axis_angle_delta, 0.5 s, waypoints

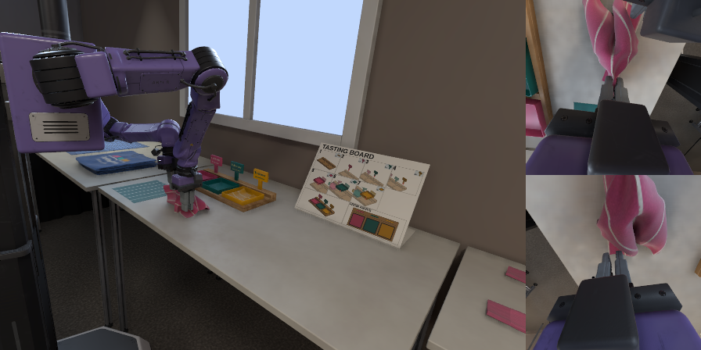R 382 -7 41, 1 0 -100, 96 29 1, 11. L 370 116 78, 5 -15 -99, -96 -29 -1, 7. Base. Camera 87 -959 473, 51 81 -29, 85 -51 8

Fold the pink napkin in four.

right position: -0.2 0.6 -2.9; rotation: -0.21 0.18 0.96 0.5; gripper: 1.1
left position: -0.1 0.1 -0.1; rotation: -0.98 -0.20 -0.01 2.8
base: 0.0 0.0 0.0
